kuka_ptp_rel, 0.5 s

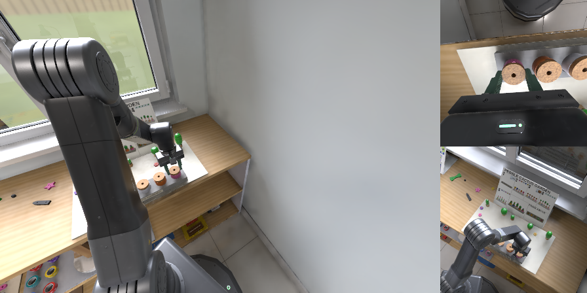R joints 42 39 98 0 44 -20, 348 -343 83, 0 0 -100, 38 93 0, 49. Torso joints 405. Base. Camera -120 -69 701, 43 -59 -69, -81 -59 0

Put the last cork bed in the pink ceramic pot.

PTP_REL {A1 0.03, A2 0.12, A3 -0.03, A4 0.02, A5 -0.01, A6 -0.03}
GRIP(60.0)
